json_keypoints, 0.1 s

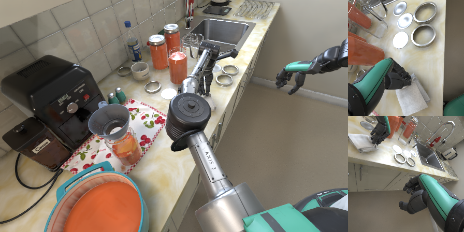R 500 -203 105, -1 0 -100, 98 21 -1, 33, tips 15 23 125, 21 70 126, 4 70 125, -13 71 122, -28 73 109. L 644 65 40, -38 4 -93, -92 9 38, 0, tips 15 -39 126, 22 -53 126, 3 -49 126, -13 -47 122, -28 -50 110. Camera 99 322 576, 64 -11 -76, -25 -97 -7
{"right": {"points": [501.3, -203.2, 225.3, 474.4, -208.5, 105.6, 525.8, -197.4, 105.1], "thumb": [14.9, 22.7, 124.5], "index": [20.8, 70.4, 125.5], "middle": [4.1, 70.1, 124.9], "ring": [-12.5, 70.7, 121.9], "little": [-27.8, 73.0, 109.4]}, "left": {"points": [689.5, 60.1, 151.2, 634.9, 65.9, 44.0, 653.4, 64.1, 36.4], "thumb": [14.9, -38.9, 126.2], "index": [21.7, -52.7, 126.4], "middle": [3.2, -48.9, 126.3], "ring": [-12.5, -47.2, 122.0], "little": [-27.8, -49.5, 109.6]}}

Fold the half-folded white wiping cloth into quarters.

{"right": {"points": [501.3, -203.4, 225.2, 474.1, -208.7, 105.5, 526.0, -197.5, 104.9], "thumb": [15.0, 22.8, 124.6], "index": [21.1, 71.3, 125.9], "middle": [4.1, 70.2, 125.0], "ring": [-12.0, 70.2, 121.8], "little": [-27.8, 73.0, 109.3]}, "left": {"points": [693.1, 59.4, 150.3, 637.2, 65.1, 43.8, 655.6, 63.4, 35.9], "thumb": [16.3, -59.9, 119.3], "index": [20.2, -41.1, 122.5], "middle": [4.7, -43.3, 123.9]}}
